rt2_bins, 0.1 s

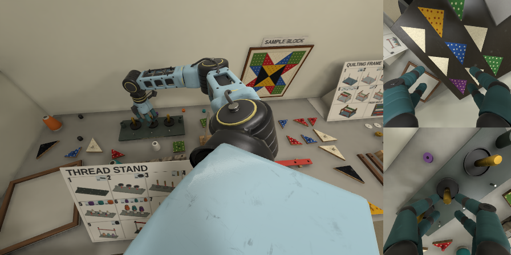R 497 -405 69, 0 0 -100, -99 15 0, 27, tips 18 -21 131, 19 22 131, -19 22 131, -19 -22 131. L 434 316 313, 0 0 -100, 13 99 0, 80, tips 18 48 131, 19 -48 131, -19 -49 131, -19 48 131. Base. Head -64 52. Camera 87 -67 632, 27 -55 -79, -90 -44 0

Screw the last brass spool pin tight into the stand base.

0 127 127 127 128 128 128 219 128 128 128 128 128 128 128 128 128 128 128 128 128 128 128 128 128 128 70 128 128 128 128 128 128 128 128 128 128 128 128 128 128 128 128 128
